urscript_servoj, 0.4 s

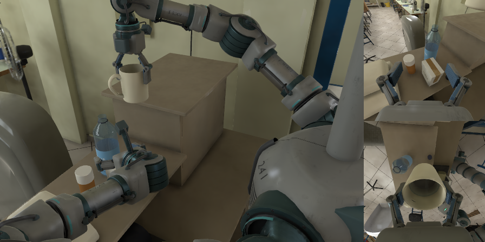R joints 123 13 -100 54 -63 107 -60, 559 -96 565, 0 -1 -100, -97 -22 0, 78. L joints 102 42 -105 137 18 -71 96, 500 58 413, 88 -32 -35, -34 -94 0, 96. Torso joints 455. Base. Camera -25 474 901, 50 -69 -51, -81 -58 -1
servoj([2.1421, 0.2182, -1.7406, 0.9449, -1.1012, 1.8605, -1.0482]) # right
rq_move(49) # right
servoj([1.7782, 0.7329, -1.8344, 2.3935, 0.3140, -1.2464, 1.6690]) # left
rq_move(0) # left
set_torso([0.455])
set_base([0.000, 0.000, 0.0000])

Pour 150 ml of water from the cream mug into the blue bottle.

servoj([2.1467, 0.2232, -1.7383, 0.9546, -1.0996, 1.8599, -1.0425]) # right
rq_move(74) # right
servoj([1.7792, 0.7319, -1.8339, 2.3982, 0.3140, -1.2526, 1.6704]) # left
set_base([0.023, -0.013, 0.0962])
